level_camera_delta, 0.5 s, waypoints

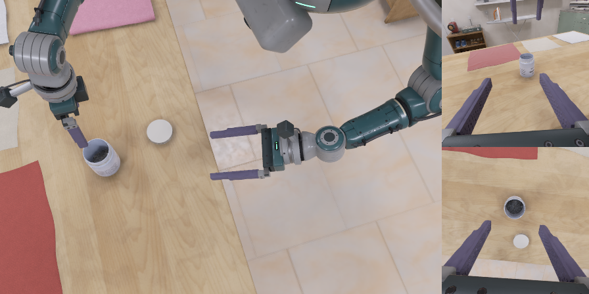R -279 719 325, -8 100 -3, -32 0 95, 80. L -3 772 276, -97 26 -1, -1 0 100, 80. Camera 968, 1 93 36, 100 -1 0

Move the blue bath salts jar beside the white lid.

R499621500500500500500 L500622500500500500500
